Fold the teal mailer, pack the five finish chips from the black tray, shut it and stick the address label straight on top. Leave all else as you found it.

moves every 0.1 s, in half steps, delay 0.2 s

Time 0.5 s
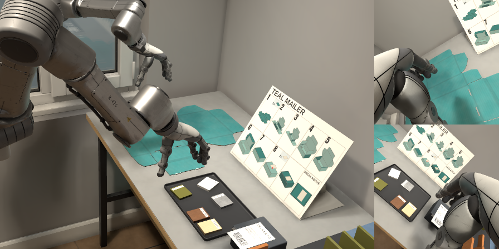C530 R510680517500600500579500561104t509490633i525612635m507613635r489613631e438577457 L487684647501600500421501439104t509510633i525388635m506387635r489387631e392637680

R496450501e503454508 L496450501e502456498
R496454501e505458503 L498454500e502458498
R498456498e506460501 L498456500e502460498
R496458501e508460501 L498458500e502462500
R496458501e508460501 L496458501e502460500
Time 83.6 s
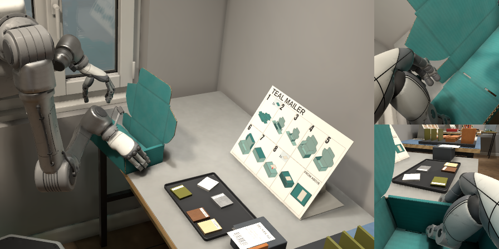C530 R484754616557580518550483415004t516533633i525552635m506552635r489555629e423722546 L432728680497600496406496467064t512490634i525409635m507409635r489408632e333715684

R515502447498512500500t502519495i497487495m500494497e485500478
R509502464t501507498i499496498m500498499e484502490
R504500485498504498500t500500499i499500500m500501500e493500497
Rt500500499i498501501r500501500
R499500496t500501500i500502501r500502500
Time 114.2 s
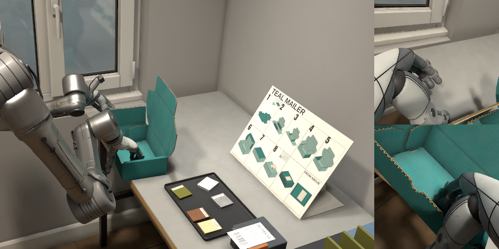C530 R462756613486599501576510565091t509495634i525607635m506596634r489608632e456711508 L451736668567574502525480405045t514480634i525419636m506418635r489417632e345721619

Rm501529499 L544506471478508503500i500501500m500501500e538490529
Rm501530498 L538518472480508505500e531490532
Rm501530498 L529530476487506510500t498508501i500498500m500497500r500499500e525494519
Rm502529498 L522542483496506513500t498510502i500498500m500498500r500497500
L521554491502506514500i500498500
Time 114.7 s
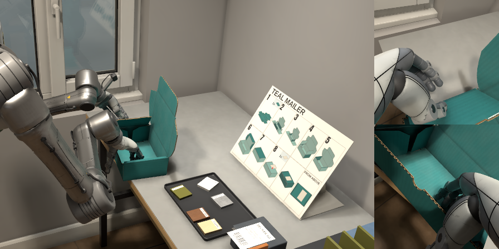C530 R462756613487599501576510564094t509495634i525607635m506601634r489608632e455711508 L462739659563576486520467408031t515469633i525422635m506422635r489423632e354719625

Rm502528497 L516556498504506516500t500500501i500503500m500504500r500503500
Rm501527497 L509550505506504513500i500502500m500501500r500506500
Rm501526497 L503540508508502511500t501490499i500504500m500501500
L499528508509502509500t501492499
Rm500519498 L495518509507502507500t501491498i499504499m500502499r500502500
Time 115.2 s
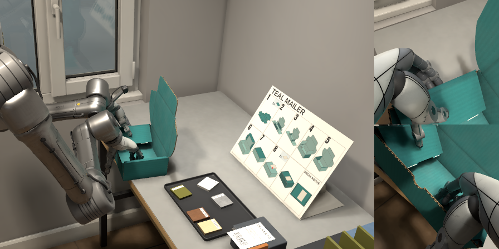C530 R462756613487599501576509564097t509495634i525607635m507609634r489608632e455711508 L465750659554583486520471406036t514476634i525423635m506423635r489425632e359718626

Rm499513499 L493510507505500505500t500492498i499504499m500503499r500502500
Rm499510500 L493504505503500506500t500491498i500504499
Rm499509501 L495502505t500491498i500503499m500502500
Rm499507502 Lt500491498i500503499m500502500r500501500
Rm498505502 Lt500490498i500503500m500503500r500501500
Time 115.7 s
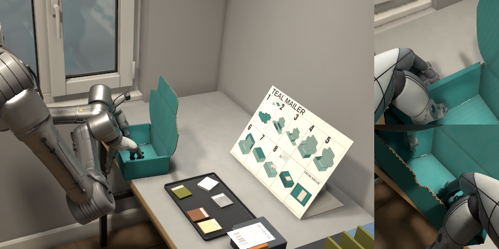C530 R462756613487599502576509565101t509495634i525607635m508616633r489608632e455711508 L464753660549586489520476405025t516469633i524429634m506425634r489428632e359718626

Rm498504502 L496500503t500490498i500504500r500502500
Rm498503502 Lt500489497i500504499m500503499
Rm498501502 Lt501487497i499505499m500503500r500503500
Rm498500502 Lt501485496i499506499m500504500
Rm498499503 Lt501484496i499506499m500503500
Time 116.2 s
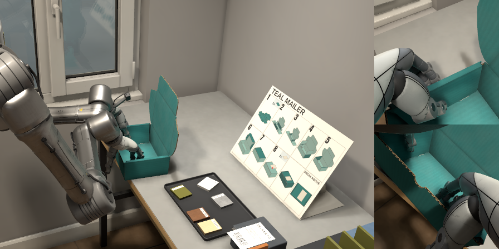C530 R462755614487599502576508565100t509495634i525607635m507615635r489608632e455711508 L464753660549586489520477405019t516466633i524432634m506429634r489431632e359718626

R505514491496504513500m498498503 Lt501482494i499508498m500503499r500502500
R512492488500512516500m498496503e509496491 Lt502481494i499510497m500504499r500502500
R524464482505512518500m497495502 Lt502479493r500502500
R531432475510502515500m497494501 Lt502478492i499511497r500504499
R532408471513490508500t500501500i500499500m500499498r500499500 Lt502477492
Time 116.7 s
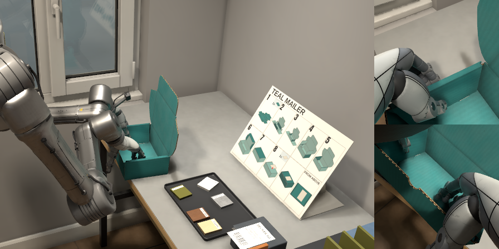C530 R465752612482598506578511561098t509495634i525607635m505611637r489608632e457711505 L464753660549586489520477405017t516465633i524433634m507432634r489433632e359718626

R535402473514482502500m502498498e556466456 Lt502476491i499512496m500504498r500505498
R534416483512476496500t501504500i500496500m502496498r500496500 L502504498510498503500t502476491i499513495e505498503
R531448502502472488500i500495500m501497499r500496500 L510510497529494506500t502475490i499514495m500505498
R527476516493472481500t501506500i500495500m500495500r500493500 L513516494544488500500t502474490e518498497
R523492523491472479500i500495500m500495500r500496500 L509522495548482485500t502475490i498515495e503502490
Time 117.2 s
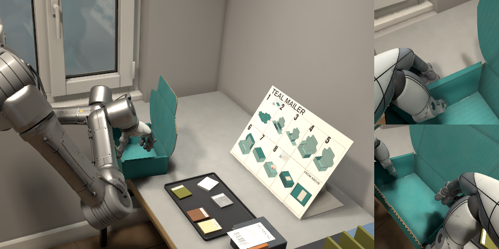C530 R474731609483598510565503576089t510499634i525602635m507605635r489604632e469703497 L465753661547588503524490403015t516463633i525432635m507432634r489433632e360718626

R522496525491470477500t501506500i500493500m500492500r500494500 L506522497529484478500t502476491i498515495m499506498e494506487
R522496525491470477500t501507500m500491500r500493500 L503514504484492486500t502476491r500505499e497504492
R522496527491472477500t502509500i500493500m500490500r500490500 L504508512447498494500t502477491r500505498e503498506
R524496527491472477500t502510500i500495500m500489500r500489500 L504506514433502495500t502477491e508494513
R522496523491472477500t502510500i500493500m500489500r500489500 L503504508443504496500t502475490i498513495e508494515
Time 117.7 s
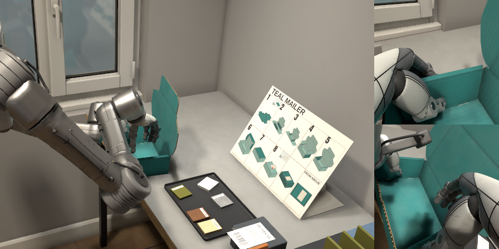C530 R480730614500600500546500589070t512508634i525594635m506594635r489594632e479694505 L466754661556583507531487406015t517463633i525432635m506431634r489431632e360718625

R519496521493470479500t502510500i500491500m500489500r500494500 L500502500469502498500t503474490i499511497m500505499r500504499
R515494518493476483500t500503500i500494500m500495500r500495500 L499504496501500504500t503473489i499509497m500504499r500503499
R507496509497488490500t500502500i500495500m500496500r500496500 L503506490535498515500t503474489
Rt500499500i500499500m500499500 L502510488557494516500t503475489e521496503
R500500498t500506500i500497500m500498500 L498516488564492499500t502475490e500500502
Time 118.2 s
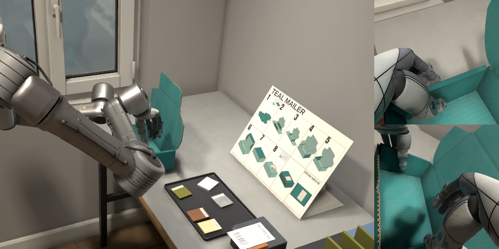C530 R485730619517598495526500597048t513518634i525584635m506581635r489582632e485687510 L467754661552586499531480407012t517462633i525434634m506433634r489433631e362717626

Rt500501500i500499500m500499500 L497518492553494488500t502477490i498512496
L495516497527498490500t502479492i498514495m500505498
Rt500499500i500498500 Lt501480492i498516495m500506498
Rt500501500m500501500 Lt501481493
Lt501481493
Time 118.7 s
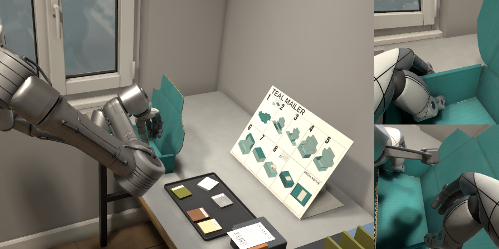C530 R485729619517598495526500597045t514520634i525582635m506580635r489581632e485687510 L467754660556579527534507406011t517458631i524431635m506432634r489433631e361717626

Lt501481492
Lt501481492
Lt501481492
L499506504500498500500t501481492
R497494521502490498500t500503500i500497500m500497500r500496500 L501502504500496500500t500489496i499509497m500503499r500501500
R492486560501470496500i500499500m500499500r500495500 L501498506500494500500t500499500i500501500m500501500r500501500
R487478593503456492500t501510498i500495499m500497499r500495500 L505498507500494502500t500501500i500499500m500499500r500499500
